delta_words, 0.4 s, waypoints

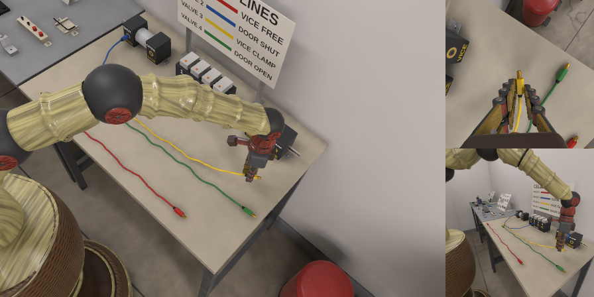R 194 1048 548, -1 100 -1, -15 -1 -99, 15. Base. Camera 1115, 9 85 52, 99 -10 0

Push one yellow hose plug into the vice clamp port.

R right 23 down 3 away 30 ccw 26 close 15 B500500500
